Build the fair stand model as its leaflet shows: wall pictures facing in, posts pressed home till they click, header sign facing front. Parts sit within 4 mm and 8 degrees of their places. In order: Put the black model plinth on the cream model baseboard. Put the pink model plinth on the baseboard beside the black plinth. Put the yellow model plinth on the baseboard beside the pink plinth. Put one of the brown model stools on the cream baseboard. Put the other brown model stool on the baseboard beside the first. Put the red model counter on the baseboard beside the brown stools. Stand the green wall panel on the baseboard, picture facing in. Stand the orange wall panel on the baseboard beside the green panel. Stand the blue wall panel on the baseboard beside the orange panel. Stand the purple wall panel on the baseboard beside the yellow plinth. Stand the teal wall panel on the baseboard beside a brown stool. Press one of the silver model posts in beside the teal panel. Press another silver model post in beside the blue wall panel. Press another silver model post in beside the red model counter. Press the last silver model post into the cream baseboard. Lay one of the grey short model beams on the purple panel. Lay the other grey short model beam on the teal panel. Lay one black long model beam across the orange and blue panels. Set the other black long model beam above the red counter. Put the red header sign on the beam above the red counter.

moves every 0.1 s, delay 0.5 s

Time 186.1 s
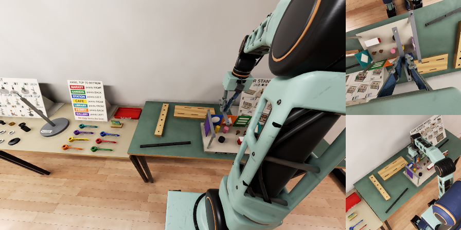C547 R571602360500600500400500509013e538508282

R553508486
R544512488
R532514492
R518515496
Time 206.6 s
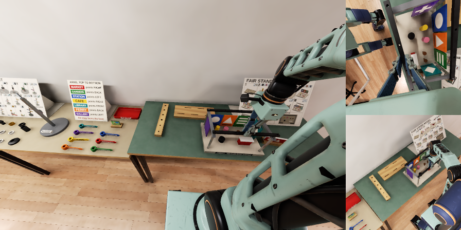C547 R585609329499600499509501600013e539504263

R500501500
R499502500
R499504500
R500506500
hold
R500504500
hold
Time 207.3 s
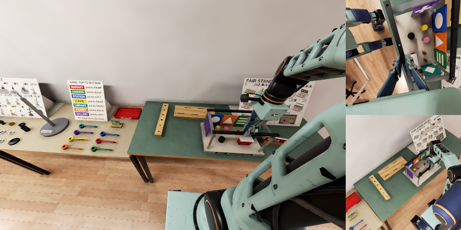C547 R585609329499600500509501600013e539504263

hold
R500500500
R501496500
R501495500
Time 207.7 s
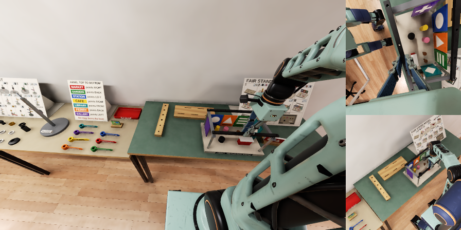C547 R585610329499600500509500600013e540504263

R501497500
R501501501
R501503501
R501505500
R500506500
R500504500
